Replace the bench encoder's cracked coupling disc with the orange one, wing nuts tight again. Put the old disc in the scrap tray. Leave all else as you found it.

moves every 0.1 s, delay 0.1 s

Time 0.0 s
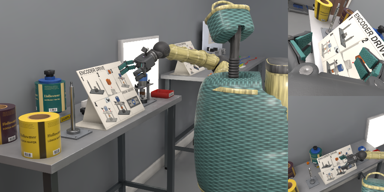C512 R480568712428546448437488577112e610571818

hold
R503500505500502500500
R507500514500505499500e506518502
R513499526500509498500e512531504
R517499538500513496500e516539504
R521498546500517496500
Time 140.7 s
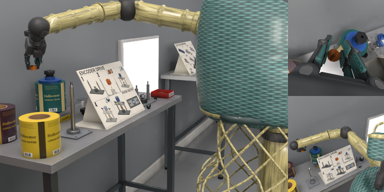C512 R376550692463570561586500551030e483489743

R537482529500490499500
R541481533499489499500
R543481536499488499500e545490558
R543484537500487499500
R543487538500487499500
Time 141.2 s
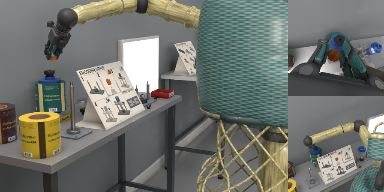C512 R399540712450570550571501570030e505482774

R543490540500488499500
R543492541500488499500
R543496543500488500500
R543498544500488500500e568515546
R543499544500487499500
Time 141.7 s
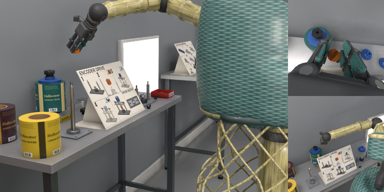C512 R420537732440570539555500584030e538484802

R543498544500487499500
R543498543500488500500
R543499543500488500500
R542499543500487500500
R542499543500487500500
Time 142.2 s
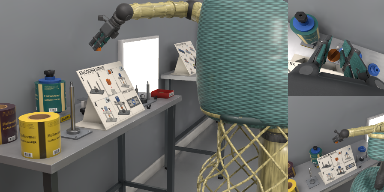C512 R445536759433570522531500595030e580496819

R542500542500488500500
R542502540500489500500
R541503538500489500500
R541505538500490500500
R541507537500490500500
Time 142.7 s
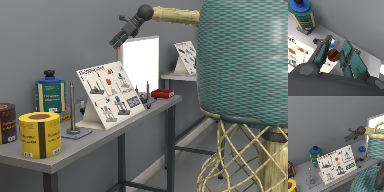C512 R465537780429570508512500599030e620515820

R541507535500491500500
R539508533500491500500e548526484
R536508531500492499500e542521485
R531507526500493499500
R526506521501494499500
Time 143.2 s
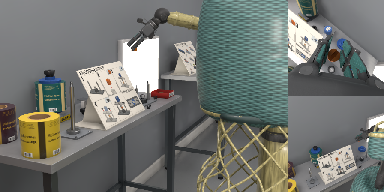C512 R488543800429571495494501600030e645529812

R519502516501496500500
R513503511500497500500
R507502505
hold
hold
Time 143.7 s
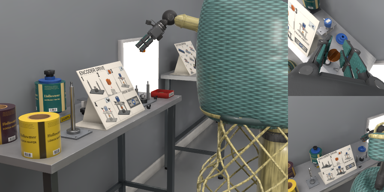C512 R494544806429570492489500599030e652533810

hold
hold
hold
R499499498
R499499498
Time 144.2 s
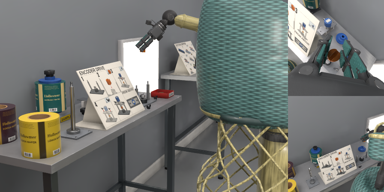C512 R494544806430571492489500599030e651532810

hold
hold
hold
hold
R500502499
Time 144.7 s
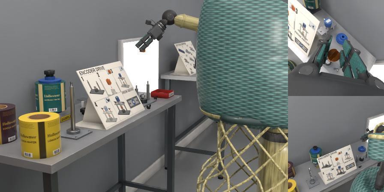C512 R494544806430571492489500599030e651532810

R500507498e500507500
R500513498e500515500
R500517499e499521500
R500521499e500523500
R500526499e501524499
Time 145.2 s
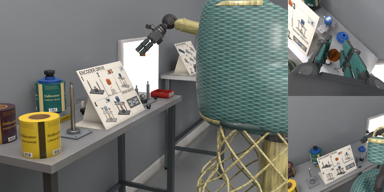C512 R494553805430571492489500599030e651541810

R500527499e501522499
R500522499e500519500
R500521499e500520500
R500520499e500522500
R500520499e500522500
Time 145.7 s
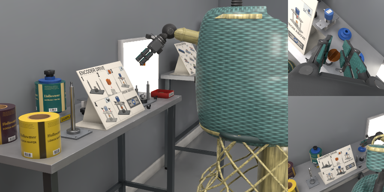C512 R494566806430571492489500599030e652552809

R500521498e500522500
R500521498e499522500
R499520499e499521500
R500517500e499518500
R500517500e500518500
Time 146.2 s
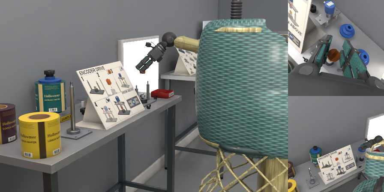C512 R494576806430571492489500599030e652564809

R500518499e500519500
R500519499e500518500
R500519499e500519500
R500519499e500520500
R500518499e500520500
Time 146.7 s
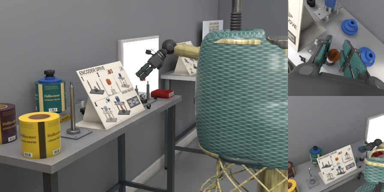C512 R494587806430571492489500599030e652574809

R500517499e499520500
R500515499e499518501
R500510499e499515501
Re498508501
hold
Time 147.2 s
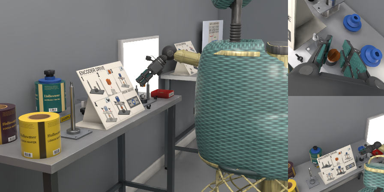C512 R494593806430570492489500599030e651583810

R500500499
hold
hold
R499503499
R499508500
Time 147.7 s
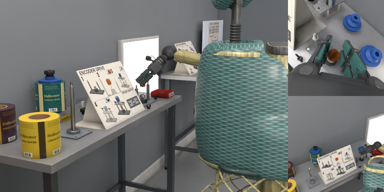C512 R494595806430571492489500599030e651582810

R499512501
R500513501
R500512500
R500510500501499500500
hold
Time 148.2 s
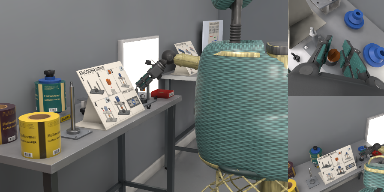C512 R494601806430571492488500599030e652583809

hold
R500500499
hold
hold
hold
R500500500
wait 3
R500501500500501500500
R500502500
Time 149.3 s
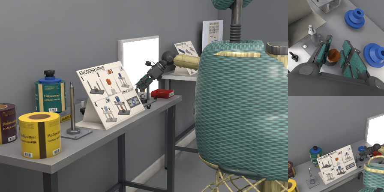C512 R494601807430571492488500599030e653583809

R500504499500501500500
R500505499
R500505499
R500505499
R500503499500501500500
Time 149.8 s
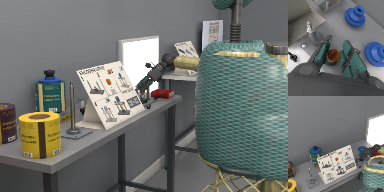C512 R494604806430571493489500599030e653583809

R500502499
hold
hold
hold
R499499500500500500516
hold
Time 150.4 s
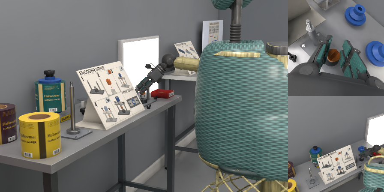C512 R494605806430571493490500599032e653583809

hold
hold
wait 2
R505495499
R509490499
R512483499500500499500
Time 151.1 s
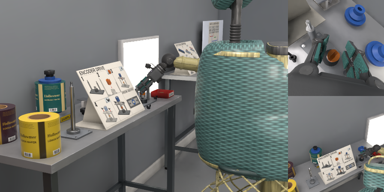C512 R496603807429570493490500600046e655584808

R511478498500500497500
R504470496500500494500
R495465493501499491534
R482465493501495490500
R470469495501491491500
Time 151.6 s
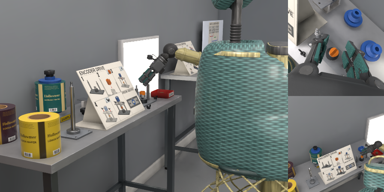C512 R497589805437577493489500599053e645579812

R461476500501483495500
R455485506501476499500
R452494512499470502500
R451500515498467504500
R451503513497469506500
